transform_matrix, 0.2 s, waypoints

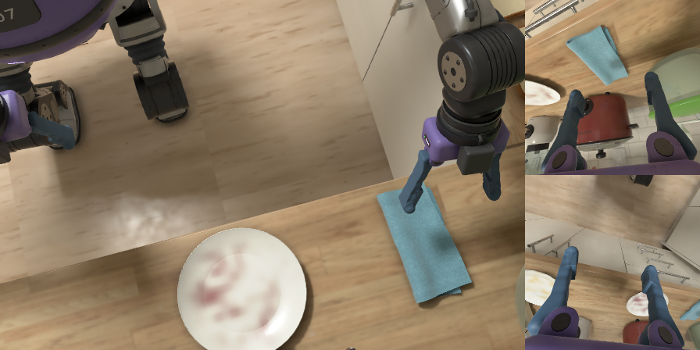R 443 41 1058, 0 0 -100, 0 100 0, 100. L 632 551 1026, 49 -6 -87, 11 99 0, 95. Camera 713 277 1787, -21 6 -98, 26 97 0
right matrix: -1.000 0.000 0.001 0.443 0.000 1.000 0.000 0.041 -0.001 0.000 -1.000 1.058; gripper: 0.100
left matrix: -0.864 0.110 0.491 0.632 0.094 0.994 -0.057 0.551 -0.495 -0.003 -0.869 1.026; gripper: 0.095

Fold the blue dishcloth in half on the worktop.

right matrix: -1.000 0.000 0.000 0.443 0.000 1.000 0.001 0.041 0.000 0.001 -1.000 1.058
left matrix: -0.868 0.050 0.494 0.651 0.042 0.999 -0.027 0.553 -0.495 -0.003 -0.869 1.016; gripper: 0.070
